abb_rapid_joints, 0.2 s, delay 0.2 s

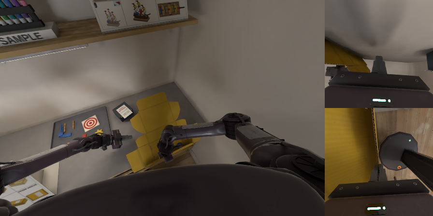R joints 46 25 -98 97 -65 -42 48, 276 -53 821, 0 0 -100, -96 -28 1, 3. L joints 40 57 -91 82 -11 28 35, 427 171 857, 22 -79 -58, 96 28 0, 0. Torso joints 887. Base. Head -9 54. Camera 125 -9 1588, 57 -9 -81, -15 -99 0
T_ROB_R: MoveAbsJ [45.8,25.4,-97.9,96.6,-64.6,-42.1,47.9], vmax, fine, tool0;
T_ROB_R: g_MoveTo 2.6;
T_ROB_L: MoveAbsJ [39.6,57.3,-91.4,82.3,-11.2,27.7,35.2], vmax, fine, tool0;
T_ROB_L: g_MoveTo 0.0;
Set_torso [887.1];
Set_base [0.0,0.0,0.0];
Set_head [-8.6,54.4];

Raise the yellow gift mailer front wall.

T_ROB_R: MoveAbsJ [45.5,24.9,-98.3,93.8,-62.1,-41.4,45.3], vmax, fine, tool0;
T_ROB_R: g_MoveTo 0.0;
T_ROB_L: MoveAbsJ [39.8,57.0,-91.4,81.8,-11.4,27.9,35.4], vmax, fine, tool0;
Set_base [0.1,0.0,0.0];
